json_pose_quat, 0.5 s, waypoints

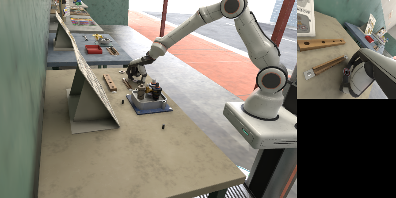R 605 -451 -4, 2 -1 -100, 65 -76 2, 14, tips 24 41 153, 25 91 155, 9 61 99, -14 57 88, -30 57 79. Base. Camera 783 817 534, -19 -87 -45, -98 16 9
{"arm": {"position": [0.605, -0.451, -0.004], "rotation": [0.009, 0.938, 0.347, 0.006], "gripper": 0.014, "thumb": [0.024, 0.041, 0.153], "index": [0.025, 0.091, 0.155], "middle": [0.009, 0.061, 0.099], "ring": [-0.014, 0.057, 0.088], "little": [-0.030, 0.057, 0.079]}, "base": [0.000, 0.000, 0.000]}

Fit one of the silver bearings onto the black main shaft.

{"arm": {"position": [0.605, -0.452, 0.002], "gripper": 0.000, "thumb": [0.025, 0.057, 0.148], "index": [0.027, 0.075, 0.149], "middle": [0.009, 0.061, 0.091], "ring": [-0.014, 0.058, 0.082], "little": [-0.030, 0.058, 0.075]}}
